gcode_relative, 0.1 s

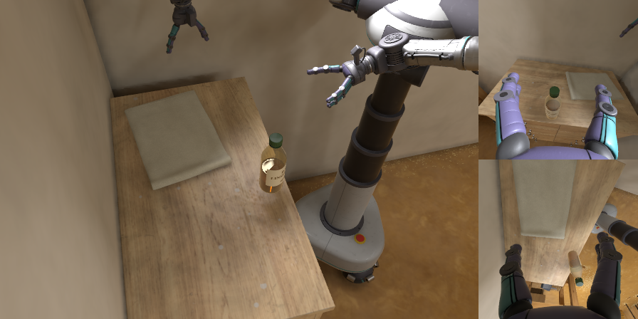R 353 -452 1195, 0 0 -100, -91 42 0, 83, tips 0 -50 96, 8 49 97, -8 49 97. L 341 -111 1204, 72 -63 -30, -66 -75 1, 83, tips 0 50 96, 8 -49 97, -8 -49 97. Camera 1003 78 1790, -54 -32 -78, -51 86 0

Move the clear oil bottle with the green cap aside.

T2 G91 G1 X0.5 Y0.5 Z-0.4 A-0.1 B-0.3 C0.0 S83.2
